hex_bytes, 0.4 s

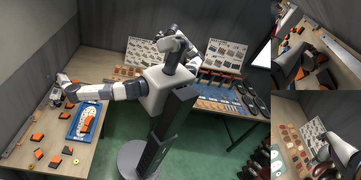R 313 689 1349, 0 100 0, -50 0 86, 96, tips 15 -12 123, 21 106 124, 4 106 125, -13 107 122, -28 104 102. L -451 1041 864, 1 100 5, 25 -5 97, 36, tips 15 -21 124, 23 -73 126, 6 -72 126, -10 -40 60, -21 -40 55. Camera 1066, 11 68 73, 99 -16 0

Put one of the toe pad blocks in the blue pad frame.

7FF8008008008008000008008008008008008008008008008008008008008008008008037D0800800800C5F8008008008008008008008008008017F47EC7FD7ED7DC
